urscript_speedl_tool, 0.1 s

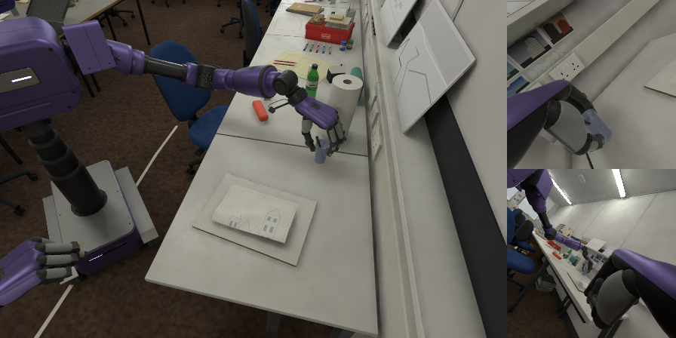R -546 845 416, 53 72 45, 55 -69 46, 0, tips 37 77 141, 30 82 217, 11 76 130, -17 70 116, -39 68 105. L 307 891 954, 22 97 -14, -81 26 52, 55, tips 26 -37 218, 37 -119 220, 7 -117 219, -22 -113 213, -48 -155 191. Camera 977, 0 73 68, 100 0 0

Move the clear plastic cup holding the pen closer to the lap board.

speedl(in_tool([0.000, 0.000, 0.000, 0.00, 0.00, 0.00]), a=5) # right
rq_move(255) # right
set_thumb([0.000, 0.000, 0.000]) # right
set_index([0.000, 0.000, 0.000]) # right
set_middle([0.000, 0.000, 0.000]) # right
set_ring([0.000, 0.000, 0.000]) # right
set_little([0.000, 0.000, 0.000]) # right
speedl(in_tool([0.044, 0.092, -0.110, 0.04, 0.02, 0.07]), a=5) # left
rq_move(194) # left
set_thumb([0.000, 0.000, 0.000]) # left
set_index([0.000, 0.000, 0.000]) # left
set_middle([0.000, 0.000, 0.000]) # left
set_ring([0.000, 0.000, 0.000]) # left
set_little([0.000, 0.000, 0.000]) # left
